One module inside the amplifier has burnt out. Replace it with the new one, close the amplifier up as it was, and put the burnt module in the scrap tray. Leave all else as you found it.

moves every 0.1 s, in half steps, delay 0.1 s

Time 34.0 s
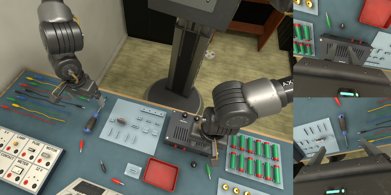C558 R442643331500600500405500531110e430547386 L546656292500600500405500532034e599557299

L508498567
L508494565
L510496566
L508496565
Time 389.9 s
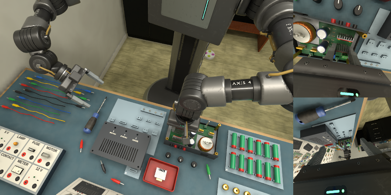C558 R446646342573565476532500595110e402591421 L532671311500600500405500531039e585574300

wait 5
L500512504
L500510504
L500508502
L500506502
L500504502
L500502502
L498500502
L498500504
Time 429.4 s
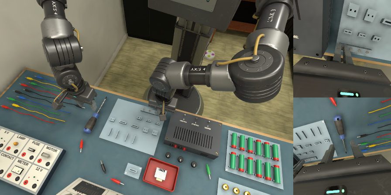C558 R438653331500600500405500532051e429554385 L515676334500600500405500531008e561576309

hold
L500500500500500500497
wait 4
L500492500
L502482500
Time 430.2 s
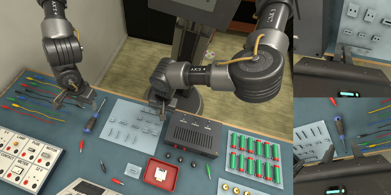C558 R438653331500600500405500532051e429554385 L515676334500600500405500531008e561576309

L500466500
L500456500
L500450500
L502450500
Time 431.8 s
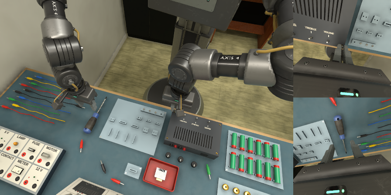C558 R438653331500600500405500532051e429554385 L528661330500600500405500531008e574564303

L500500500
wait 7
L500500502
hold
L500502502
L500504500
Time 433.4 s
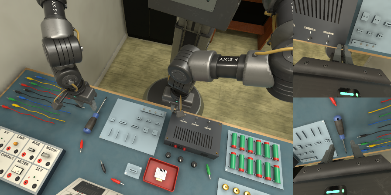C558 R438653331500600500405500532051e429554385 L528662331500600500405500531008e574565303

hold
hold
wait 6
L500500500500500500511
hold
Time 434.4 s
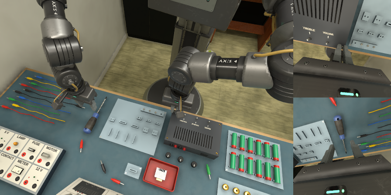C558 R438653331500600500405500532051e429554385 L528663330500600500405500531008e574566303

hold
hold
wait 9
L500488500
L498478502
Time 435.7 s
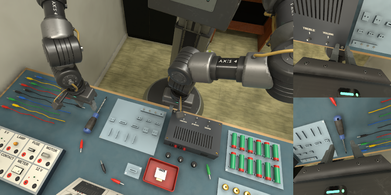C558 R438653331500600500405500532051e429554385 L528663330500600500405500531019e574566303

L485478504
L469488508
L452498510
L444504511
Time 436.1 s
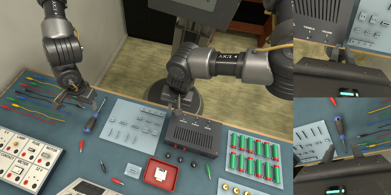C558 R438653331500600500405500532051e429554385 L525660331500600500405500531019e572563303

L444508513
L448510516
L454514515
L460522511
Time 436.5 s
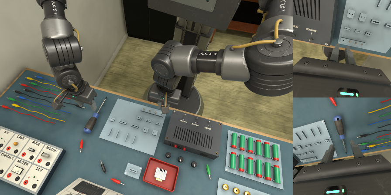C558 R438653331500600500405500532051e429554385 L516661333500600500405500531019e562565307

L473534509
L483544504
L494546499e491526507
L498540498
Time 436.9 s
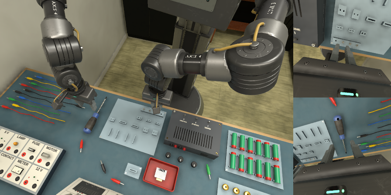C558 R438653331500600500405500532051e429554385 L509667336501600500405500531019e556570311

L502530498
L500522502
hold
hold
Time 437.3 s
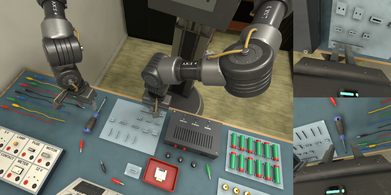C558 R438653331500600500405500532051e429554385 L509673336500600500405500531019e555574312

hold
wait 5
L500504500
L500506502
L502508502
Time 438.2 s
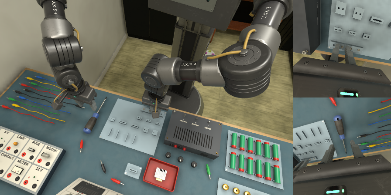C558 R438653331500600500405500532051e429554385 L508675336500600500405500531019e555575312

L502508502
L502508500
hold
L500502500
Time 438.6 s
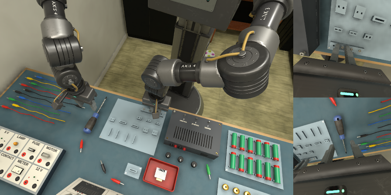C558 R438653331500600500405500532051e429554385 L509676336500600500405500531019e555576312

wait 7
L498502500
L496502500500500500496
hold
hold
L498502500500500500496
hold
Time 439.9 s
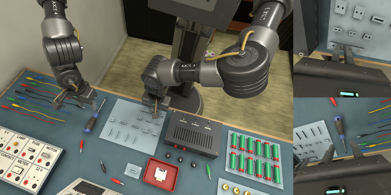C558 R438653331500600500405500532051e429554385 L508676336500600500405500531011e555576312

L500502500500500500497
hold
hold
hold
L500502500500500500497
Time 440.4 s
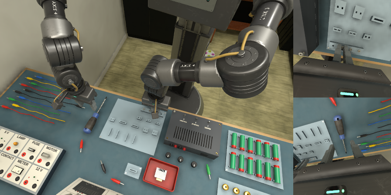C558 R438653331500600500405500532051e429554385 L508676336500600500405500531008e555576312

hold
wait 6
L500492500
L500480500
L498462500
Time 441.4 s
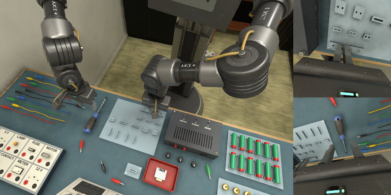C558 R438653331500600500405500532051e429554385 L508675336500600500405500531008e555576312

L498452502
L500446500
L502446500
L502450496
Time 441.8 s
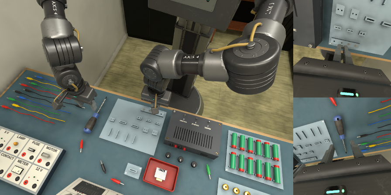C558 R438653331500600500405500532051e429554385 L508667336500600500405500531008e555570311

L501456490
L507468479
L512482465
L516494454
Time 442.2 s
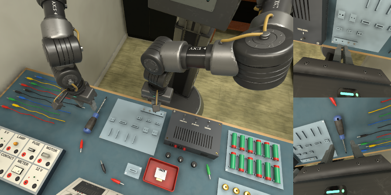C558 R438653331500600500405500532051e429554385 L509658333500600500405500531008e557563310

L516498448
L519500446
L521500446
L521502446
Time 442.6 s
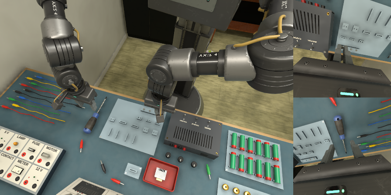C558 R438653331500600500405500532051e429554385 L511658324500600500405500531008e563562307

L519502446e525490489
L516504448
L514502449
L514502451
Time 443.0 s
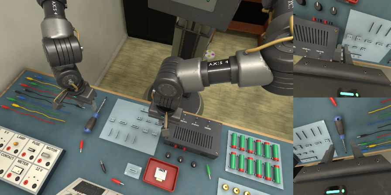C558 R438653331500600500405500532051e429554385 L515658312500600500405500531008e568561305

L516500454
L517504460
L516506466
L511512477
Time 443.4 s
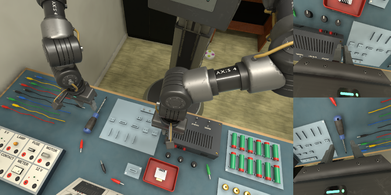C558 R438653331500600500405500532051e429554385 L518659304500600500405500531008e572561304

L503512490
L500510498
hold
hold
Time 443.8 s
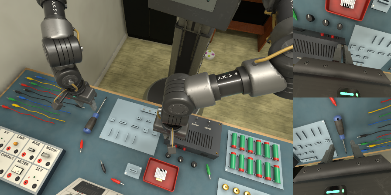C558 R438653331500600500405500532051e429554385 L519661301500600500405500531008e572562303

hold
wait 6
L498500502
hold
L498502502
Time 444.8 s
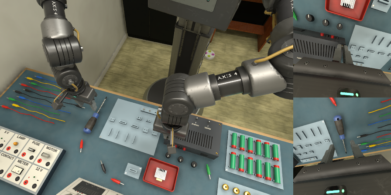C558 R438653331500600500405500532051e429554385 L519661301500600500405500531008e572562303

hold
hold
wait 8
L500502500
L500504500
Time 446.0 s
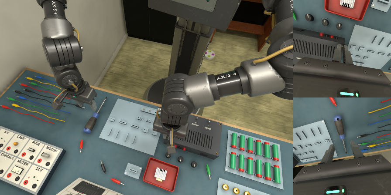C558 R438653331500600500405500532051e429554385 L518661301500600500405500531008e572563303

L500506502
L500506502
L500506500
L500506500
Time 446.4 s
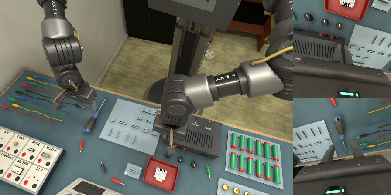C558 R438653331500600500405500532051e429554385 L518662302500600500405500531008e572563303

hold
hold
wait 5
L500500500500500500511
hold
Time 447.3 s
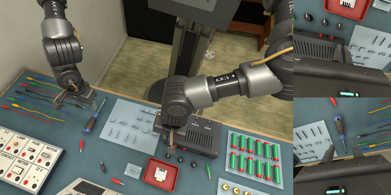C558 R438653331500600500405500532051e429554385 L519663301500600500405500531008e572564304

hold
hold
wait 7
L500488502
L497476506
